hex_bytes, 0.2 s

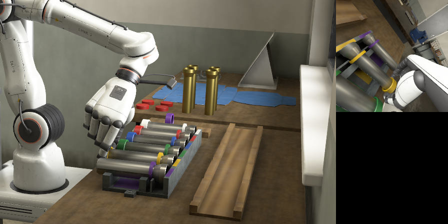R -141 447 1405, -25 96 16, -24 10 -97, 30, tips 20 31 177, 22 101 178, 9 64 89, -14 61 80, -31 59 72. Camera 495, 1 23 97, 100 -5 0

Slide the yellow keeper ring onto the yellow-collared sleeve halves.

81D7F67F4800800800E45800800800800800800800800800800800800800800800
